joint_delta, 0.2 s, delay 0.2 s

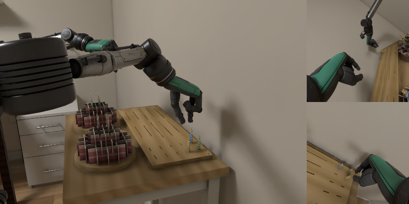R joints 111 21 -97 74 62 -67 65, 693 -50 105, 8 0 -100, 99 -7 8, 1, tips 15 35 125, 16 57 127, 7 43 74, -10 41 66, -21 39 60. L joints 102 88 -78 116 117 -32 -42, 552 255 217, 57 -21 -80, -44 74 -51, 4, tips 15 -33 124, 16 -61 126, 6 -44 74, -10 -40 66, -21 -39 59. Torso joints 180. Base. Camera 399 -671 355, 29 92 -28, 95 -30 -1

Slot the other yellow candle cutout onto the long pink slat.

R452495474489450548533501t500500499i500505500m500500500r500499499l501500499 L500500500499502500498501t500500500i500500500m500500500l500500500 B500500500
